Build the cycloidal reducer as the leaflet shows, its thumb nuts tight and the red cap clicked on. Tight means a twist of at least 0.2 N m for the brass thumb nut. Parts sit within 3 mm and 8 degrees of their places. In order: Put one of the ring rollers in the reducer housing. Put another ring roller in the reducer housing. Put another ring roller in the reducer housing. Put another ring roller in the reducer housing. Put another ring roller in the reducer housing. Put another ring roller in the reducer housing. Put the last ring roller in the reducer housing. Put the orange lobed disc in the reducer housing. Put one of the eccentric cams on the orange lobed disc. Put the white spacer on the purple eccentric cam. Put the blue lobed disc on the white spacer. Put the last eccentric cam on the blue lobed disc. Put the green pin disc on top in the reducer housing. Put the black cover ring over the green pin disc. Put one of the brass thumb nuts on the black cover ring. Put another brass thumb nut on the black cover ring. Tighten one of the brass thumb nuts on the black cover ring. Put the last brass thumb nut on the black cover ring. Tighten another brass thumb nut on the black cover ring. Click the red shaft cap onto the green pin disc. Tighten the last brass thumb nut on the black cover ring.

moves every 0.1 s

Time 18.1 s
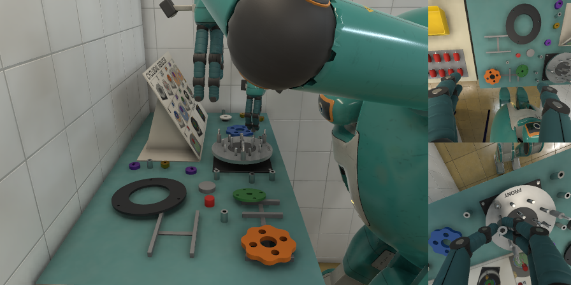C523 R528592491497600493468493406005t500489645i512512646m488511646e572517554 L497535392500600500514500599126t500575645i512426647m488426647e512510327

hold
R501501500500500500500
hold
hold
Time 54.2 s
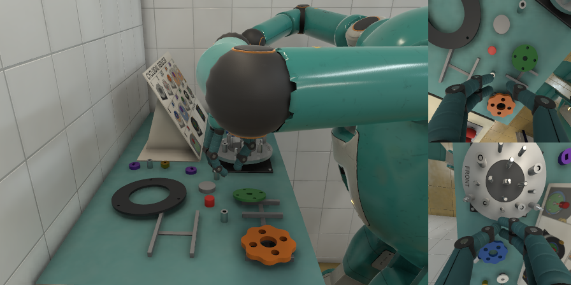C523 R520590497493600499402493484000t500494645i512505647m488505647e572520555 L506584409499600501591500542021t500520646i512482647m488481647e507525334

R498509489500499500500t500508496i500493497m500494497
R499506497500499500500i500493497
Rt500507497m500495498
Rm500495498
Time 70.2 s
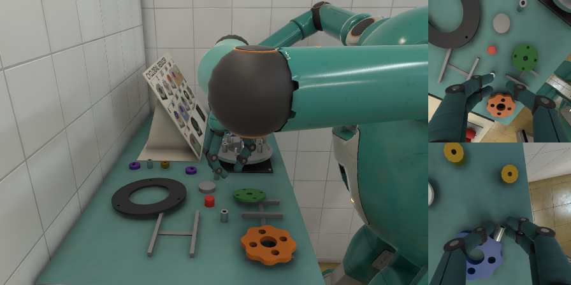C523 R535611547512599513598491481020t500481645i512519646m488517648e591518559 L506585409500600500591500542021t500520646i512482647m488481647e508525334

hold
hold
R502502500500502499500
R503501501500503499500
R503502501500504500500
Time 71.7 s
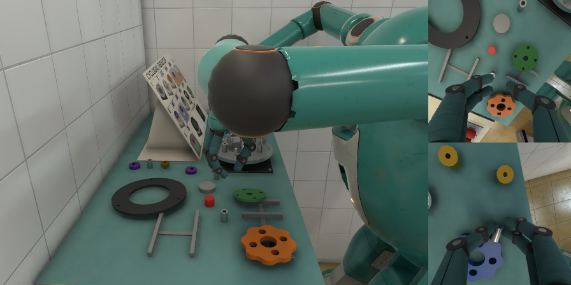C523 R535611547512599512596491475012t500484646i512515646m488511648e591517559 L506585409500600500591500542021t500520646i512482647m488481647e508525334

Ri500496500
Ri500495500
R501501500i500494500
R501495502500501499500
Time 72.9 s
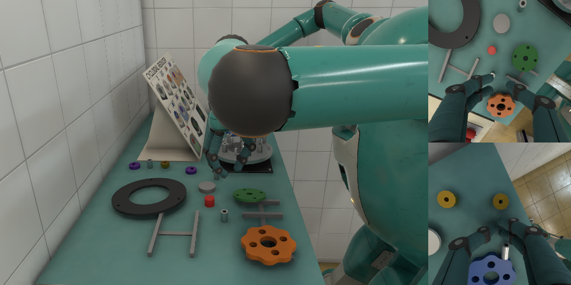C523 R538611557515599508588490454000t500488645i512504646m488505647e593516559 L506585409500600500591500542021t500520646i512482647m488481647e508525334

Rt500504500
Rt500504500
Rt500505500
R500501500500499500500t500499500
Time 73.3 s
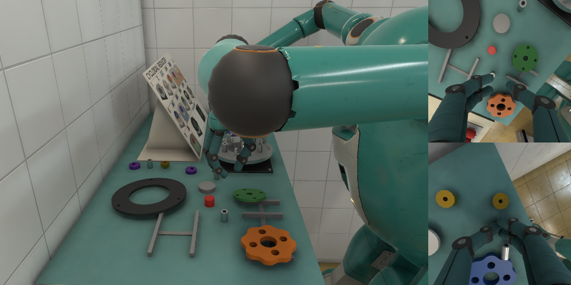C523 R538611557515598508588490454000t500492645i512504646m488504647e593516559 L506585409500600500591500542021t500520646i512482647m488481647e508525334

R501500497500495500500t500496500i500504500m500503500
R502499494500490500500t500490500i500511500m500510500
R503498492500487500500t500488500i500515500m500515500
R502498491500487500500t500490500i500513500m500513500
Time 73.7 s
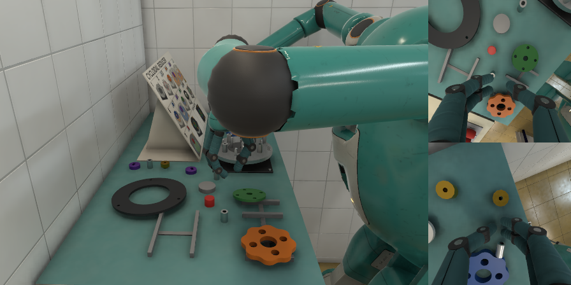C523 R538610555514599510594490466010t500485645i512512646m488511646e594515559 L506585409500600500591500542021t500520646i512482647m488481647e508525334

R499499489500490500500
R497501488500493500500
R495502488500496500500
R494503490m500501500
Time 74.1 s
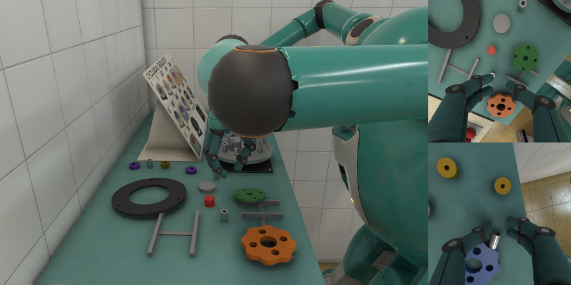C523 R537611550513598512597490477023t500479645i512520646m488519646e593516559 L506585409500600500591500542021t500520646i512482647m488481647e508525334

R494503492
R496503494
R498503497t500498501
hold
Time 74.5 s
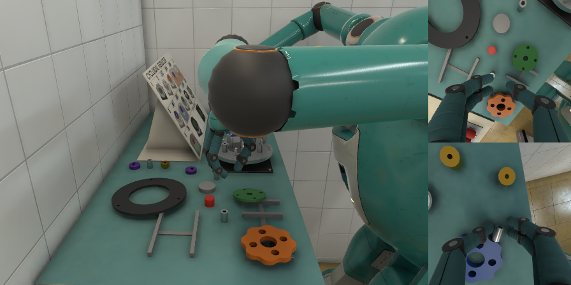C523 R535611548512599512597491477022t500481644i512520646m488520646e591518559 L506585409500600500591500542021t500520646i512482647m488481647e508525334

Rt500497502
Rt500496502
Rt500501501i500496500m500496500
R500503498t500503501m500495500
Ri500496500
Rt500504501i500496500m500495500
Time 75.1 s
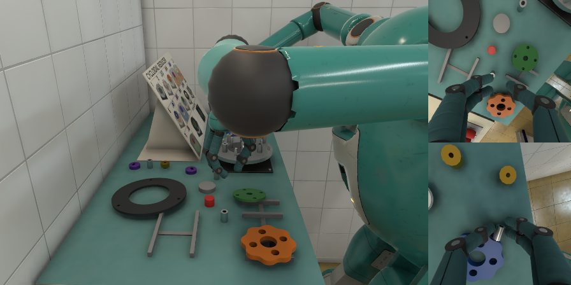C523 R535611547512599512597491477015t500484645i512516646m488516647e591518559 L506585409500600500591500542021t500520646i512482647m488481647e508525334

Rt500504500i500496500m500495500
Rt500504500i500496500m500495500
Rt500505500i500496500m500498500
Rt500499500i500496500m500500499
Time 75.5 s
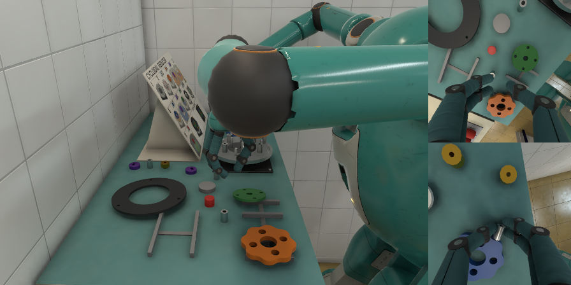C523 R535611547512599512597491477009t500487646i512512646m488513647e591518559 L506585409500600500591500542021t500520646i512482647m488481647e508525334

R502504500t500499500i500496500m500500499
Ri500495500
Ri500495500
Ri500495500
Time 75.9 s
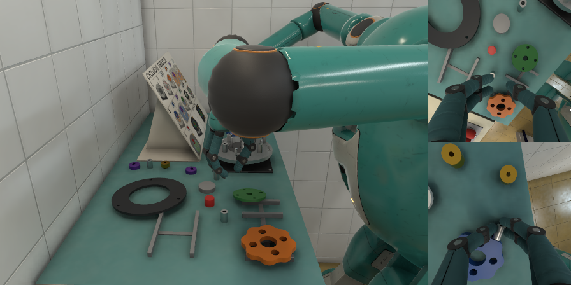C523 R535611547512599512597491477007t500486645i512507647m488514647e591518559 L506585409500600500591500542021t500520646i512482647m488481647e508525334

Rt500502499i500499499m500498499
Rt500505498i500498498m500495498
R504503504t500508497i500497498m500493498
R507502508500502499500
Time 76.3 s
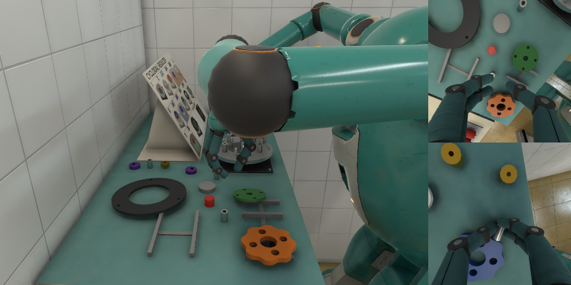C523 R535611548512599512597491478004t500488644i512504645m488514646e591518559 L506585409500600500591500542021t500520646i512482647m488481647e508525334

R508502511500505499500t500506498i500498499
R507502512500507500500
R506502512500509500500
R505502511500510500500
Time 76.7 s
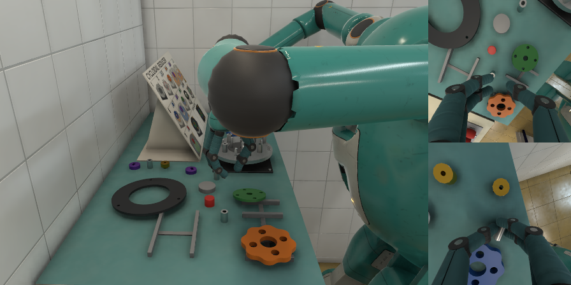C523 R538611552513599510594491468002t500489644i512502644m488514646e593516559 L506585409500600500591500542021t500520646i512482647m488481647e508525334

R504502510500511500500
R504502509500511499500
R503502508500509499500
R502501507501507500500
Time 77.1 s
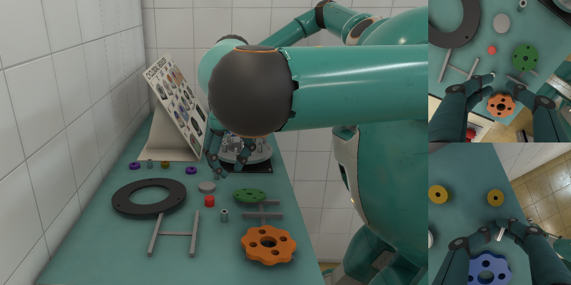C523 R539611555515599508588490455002t500489644i512502644m488514646e594516559 L506585409500600500591500542021t500520646i512482647m488481647e508525334

R502501505501504500500
Rm500491497
hold
hold
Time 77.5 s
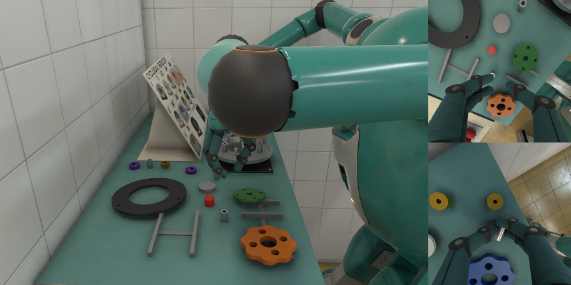C523 R539611556515599508587490451002t500489644i512502644m488514646e594516559 L506585409500600500591500542021t500520646i512482647m488481647e508525334

Rt500502499m500496499
Rt500501500m500500501
Rt500499500i500502500m500502500
Rt500497500i500503500m500503500
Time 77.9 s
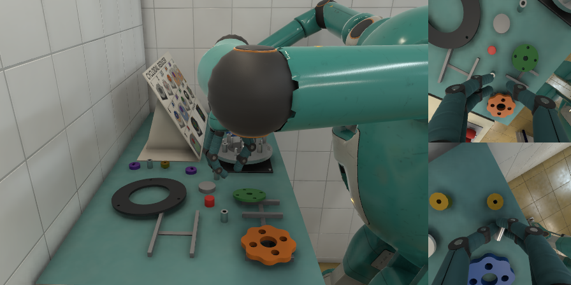C523 R539611556515599508587490451003t500488644i512502644m488515647e595516559 L506585409500600500591500542021t500520646i512482647m488481647e508525334

Rt500496500i500505500m500505500
Rt500491500i500513501m500508500
Rt500488501i500514502m500509500
Rt500487502i500513502m500509500
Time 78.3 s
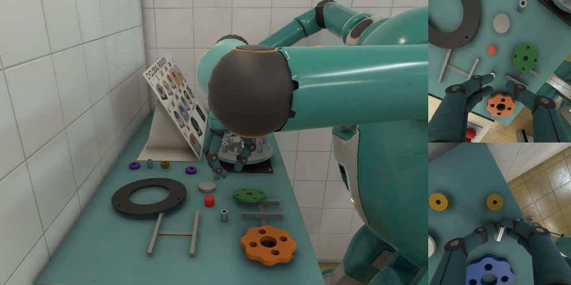C523 R540611556515598508587490451017t500483643i512512645m488521647e595516559 L506585409500600500591500542021t500520646i512482647m488481647e508525334

Rt500488502m500502500
Rt500490502m500498500
R499502500t500491502i500502501m500496500
Rt500492503
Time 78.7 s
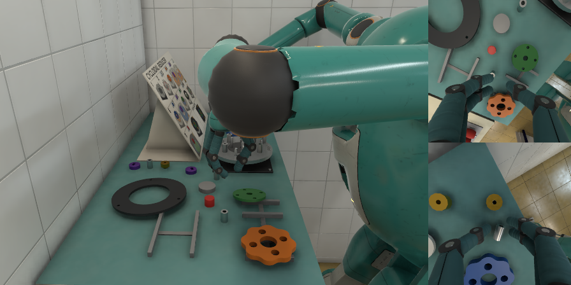C523 R540611556515598508587491451028t500477644i512520646m488523646e595516559 L506585409500600500591500542021t500520646i512482647m488481647e508525334

hold
Ri500501500
R499503500501500498500
R498502499503500495500t500493503
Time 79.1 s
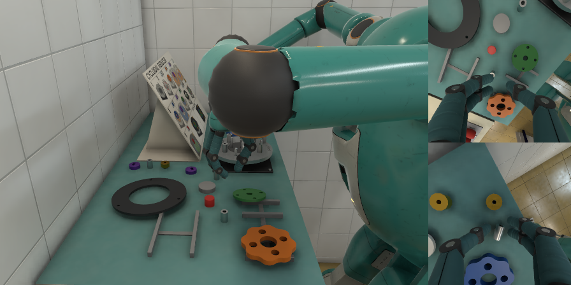C523 R540610556517598510587490451028t500476645i512521647m488521646e594516559 L506585409500600500591500542021t500520646i512482647m488481647e508525334

R497502499506500492500
R496503499508500490500
R496503498510500487500e471516497
R496504497511500485500
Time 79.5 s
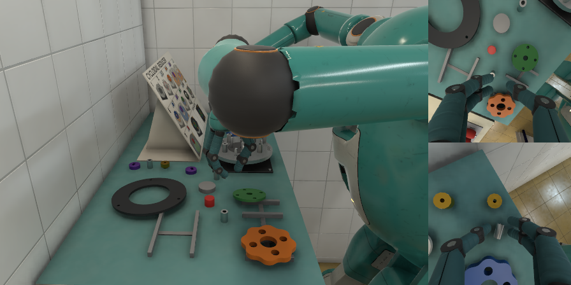C523 R539610555532592523584483449028t500477646i512521647m488521646e586521559 L506585409500600500591500542021t500520646i512482647m488481647e508525334

R495505497511500485500
R496505497511500485500
R496505497511500484500
R496505497511500484500
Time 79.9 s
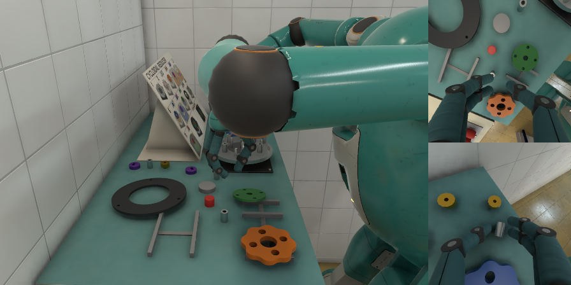C523 R537610555552577538579474445027t500477646i512521647m488521646e571530555 L506585409500600500591500542021t500520646i512482647m488481647e508525334

R497506497511500485500
R497506498510500485500e468515483
R497506498509500486500t500492502e469509482
R498506498508499488500e473508482
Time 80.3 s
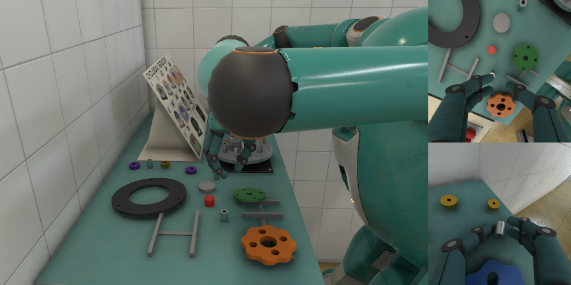C523 R536610554566557549573468440027t500477646i512521647m488521646e558536548 L506585409500600500591500542021t500520646i512482647m488481647e507525334

R499506498506499492500e481506486
R500505499502500496500t500491501
hold
hold
hold
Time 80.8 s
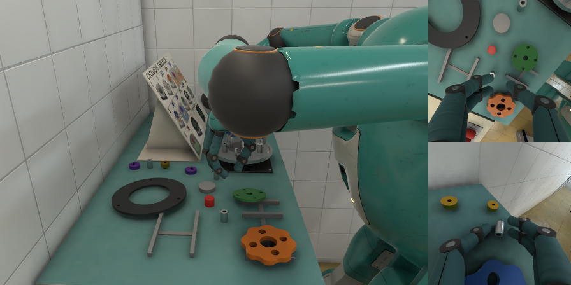C523 R536610553569551551571467438028t500476645i512521647m488521646e553537544 L506585409500600500591500542021t500520646i512482647m488481647e508525334

Rt500492502
hold
Rt500502501i500495500m500495500
Rt500503501
R500503500t500504501i500495500e497498499
Rt500504500i500495500m500495500
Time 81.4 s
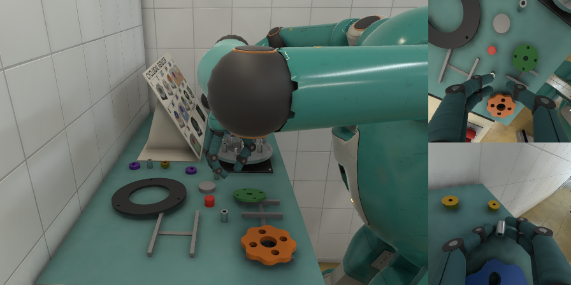C523 R536610554569552551571467438019t500480645i512517647m488517646e553537544 L506585409500600500591500542021t500520646i512482647m488481647e508525334

Rt500505500i500495500m500495500
Rt500505500i500495500
Rt500504500i500495500m500495500
Rt500504500i500495500m500495500
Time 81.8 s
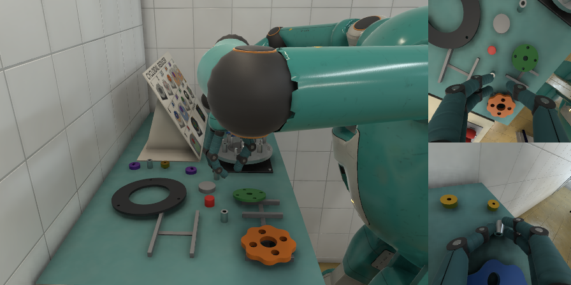C523 R536611553569552551571466439010t500485645i512511647m488513647e553536544 L506585409500600500591500542021t500520646i512482647m488481647e507525334

Rt500499500i500495500m500499500
R500501500i500495500
Rt500501500i500499500m500498499
Rt500504499i500498499m500495499
Rt500507498i500497498m500493498
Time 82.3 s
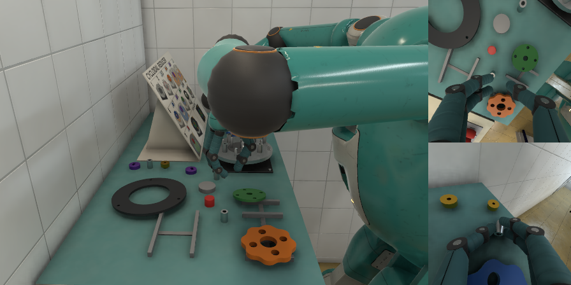C523 R536611553569552551571466439007t500486645i512507647m488512647e553536544 L506585409500600500591500542021t500520646i512482647m488481647e507525334

Re497498498
R500501500t500504499i500499499m500494498
Rt500502499i500501500
hold
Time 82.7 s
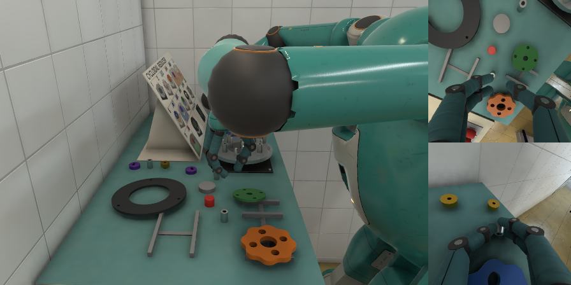C523 R536611553569552551571466439005t500487645i512505645m488512647e552536544 L506585409500600500591500542021t500520646i512482647m488481647e508525334

hold
R500493500t500504499e499492500
R500486500500500501500i500499500m500493498e501486502
R501484500501501507500t500504499m500494498
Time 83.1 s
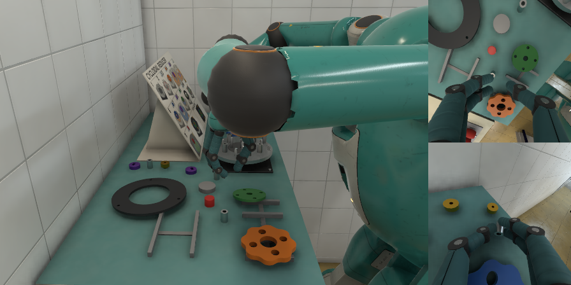C523 R536607553568553551572467439005t500487645i512505645m488512647e552533544 L506585409500600500591500542021t500520646i512482647m488481647e508525334

R502488500502503513500t500503499i500501500m500495498
R502492500503504517500i500501500
R503496500503505519500
R503498500502506521500
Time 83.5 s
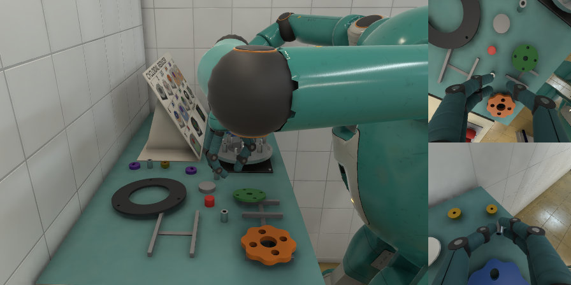C523 R537604553554568549574490433006t500486645i512506645m488512647e561526550 L506585409500600500591500542021t500520646i512482647m488481647e508525334

R503499501501507521500
R503499501501507521500
R503499500500507521500
R502499500500507521500
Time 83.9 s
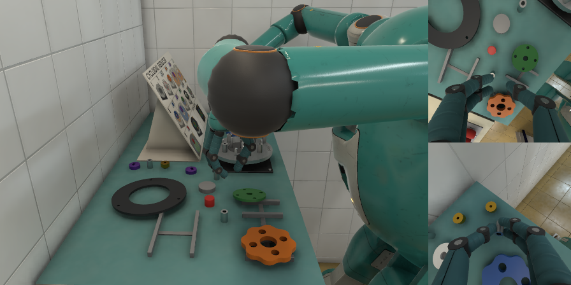C523 R537604553535582546565514426006t500486645i512506645m488512647e573520555 L506585409500600500591500542021t500520646i512482647m488481647e508525334

R503499500499508521500
R503499500498508520500
R503500500498508520500
R503500500498508520500
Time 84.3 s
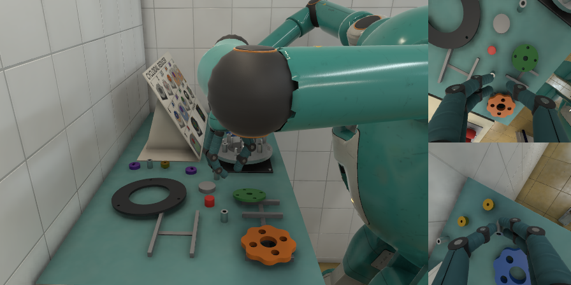C523 R538604553513590541549530418006t500486645i512506645m488512647e586514558 L506585409500600500591500542021t500520646i512482647m488481647e508525334

R503499501497509520500
R504500501496509520500
R504500500495509520500
R504500500494509520500
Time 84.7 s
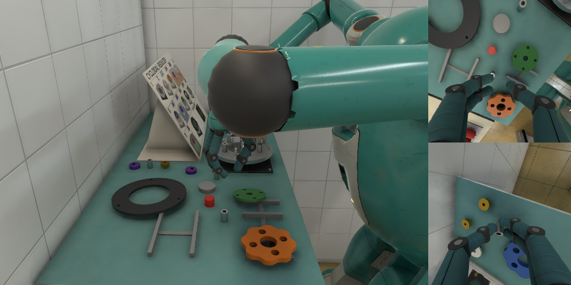C523 R539604553490593535526536411006t500486645i512506645m488512647e600509558 L506585409500600500591500542021t500520646i512482647m488481647e508525334

R503500500494508520500
R503501501494508519500
R503501501493509519500
R503500501492509519500
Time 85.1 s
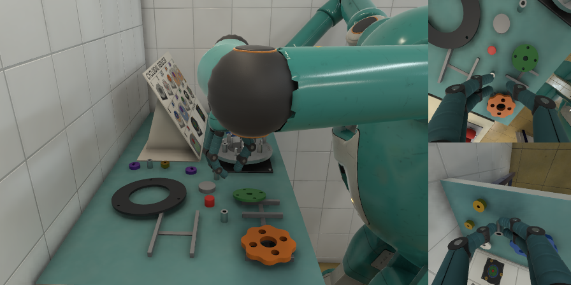C523 R540604553467590529504532405006t500486645i512506645m488512647e611503556 L506585409500600500591500542021t500520646i512482647m488481647e508525334

R502500501491508519500e522494494
R502504501492507517500
R502508500493505514500
R502511500495503508500
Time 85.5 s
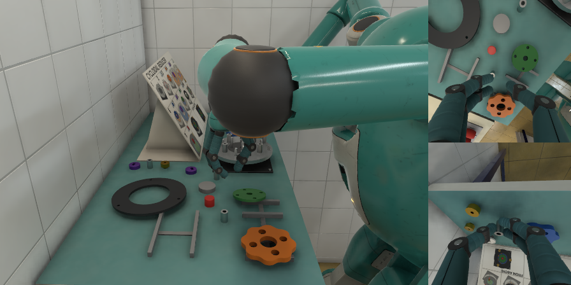C523 R540607553449583522489520403006t500486645i512506645m488512647e618502554 L506585409500600500591500542021t500520646i512482647m488481647e508525334

R500510500
R500507499
hold
R500500500
hold
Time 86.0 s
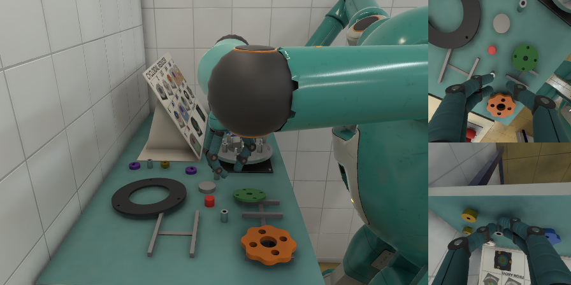C523 R540609553448583522488519402006t500486645i512506645m488512647e616503555 L506585409500600500591500542021t500520646i512482647m488481647e508525334

hold
R500501501499500498500
R500502501498500497500
R499502500498500497500
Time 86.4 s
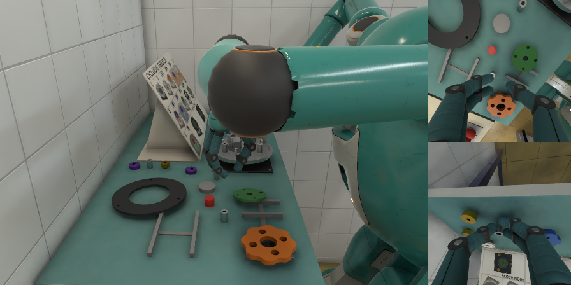C523 R540610553451585521489517402006t500486645i512506645m488512647e616503555 L506585409500600500591500542021t500520646i512482647m488481647e508525334

R499501500498500497500
R500501500
hold
hold
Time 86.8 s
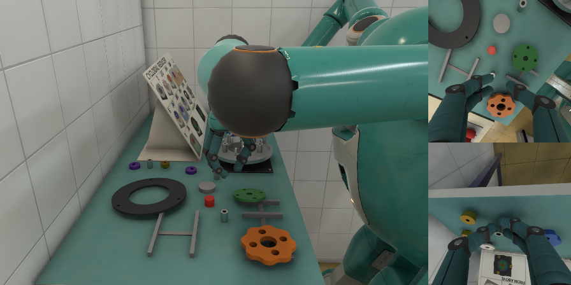C523 R540610553452586519489516402006t500486645i512506645m488512647e615503555 L506585409500600500591500542021t500520646i512482647m488481647e508525334

Rt500502499m500496498
Rt500501500m500499500
R500500500t500499500i500501500m500501500
Rt500498500i500503500m500502500
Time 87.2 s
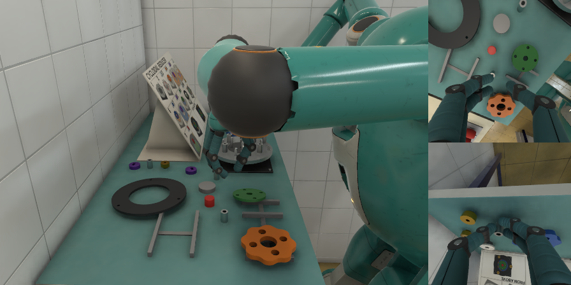C523 R540610553453586519489516402007t500485646i512506645m488513647e615503555 L506585409500600500591500542021t500520646i512482647m488481647e508525334

Rt500497500i500504500m500504500
Rt500496500i500505500m500505500
Rt500494500i500510501m500507500
Rt500496500i500511502
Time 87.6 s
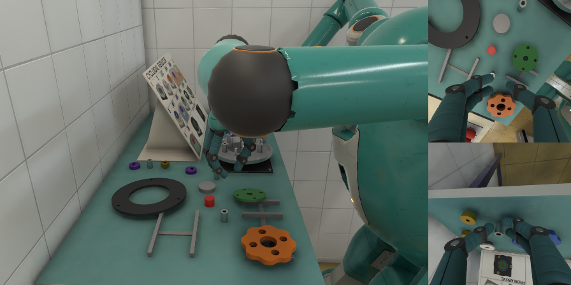C523 R540610553453586519489516402018t500480646i512512645m488518647e615503555 L506585409500600500591500542021t500520646i512482647m488481647e508525334

Ri500512502m500503500
Ri500512502
Ri500511502
Ri500511502m500500499
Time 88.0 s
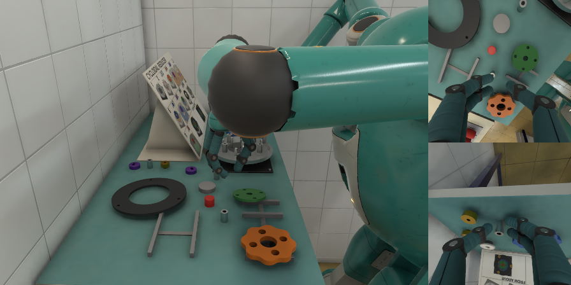C523 R540610553452586519489516402023t500479646i512517645m488520647e615503555 L506585409500600500591500542021t500520646i512482647m488481647e508525334

Ri500511503
R500499499
R500496500i500510503
R500493500i500509502
